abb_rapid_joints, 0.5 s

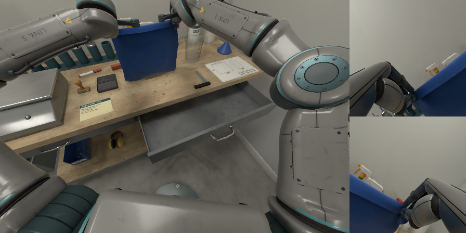R joints 127 4 61 54 70 35 -133, 764 76 436, 60 18 -78, 74 23 63, 0, tips 16 45 121, 22 58 122, 5 51 124, -12 47 120, -27 50 106. L joints 144 54 59 104 -105 -89 103, 638 305 439, 55 31 -78, -68 -37 -63, 0, tips 16 -40 122, 21 -54 121, 4 -50 124, -12 -47 119, -28 -50 106. Torso joints 710. Camera 123 8 609, 58 6 -81, 10 -100 0
T_ROB_R: MoveAbsJ [126.6,4.3,61.3,54.2,70.3,35.4,-133.1], vmax, fine, tool0;
T_ROB_R: g_MoveTo 0.0;
T_ROB_R: Set_thumb [16.4,44.7,121.2];
T_ROB_R: Set_index [22.0,57.7,121.8];
T_ROB_R: Set_middle [4.6,51.4,123.5];
T_ROB_R: Set_ring [-12.1,47.4,119.7];
T_ROB_R: Set_little [-27.3,50.4,106.2];
T_ROB_L: MoveAbsJ [143.9,54.3,58.8,103.6,-105.5,-88.9,103.4], vmax, fine, tool0;
T_ROB_L: g_MoveTo 0.0;
T_ROB_L: Set_thumb [15.7,-39.7,121.7];
T_ROB_L: Set_index [21.3,-54.2,120.9];
T_ROB_L: Set_middle [4.1,-50.5,124.3];
T_ROB_L: Set_ring [-12.3,-47.5,118.9];
T_ROB_L: Set_little [-28.1,-49.5,105.7];
Set_torso [709.7];

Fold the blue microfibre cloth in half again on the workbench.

T_ROB_R: MoveAbsJ [125.2,1.7,62.5,47.1,70.7,32.5,-134.8], vmax, fine, tool0;
T_ROB_R: Set_thumb [22.7,83.4,92.3];
T_ROB_R: Set_index [19.3,32.3,110.4];
T_ROB_R: Set_middle [5.1,36.4,115.3];
T_ROB_R: Set_ring [-12.1,48.2,119.7];
T_ROB_R: Set_little [-27.2,50.3,106.5];
T_ROB_L: MoveAbsJ [143.9,51.8,58.9,99.8,-109.7,-86.0,102.8], vmax, fine, tool0;
T_ROB_L: Set_thumb [22.7,-81.6,92.8];
T_ROB_L: Set_index [19.3,-29.9,109.2];
T_ROB_L: Set_middle [5.3,-34.0,114.7];
T_ROB_L: Set_ring [-12.3,-47.9,119.4];
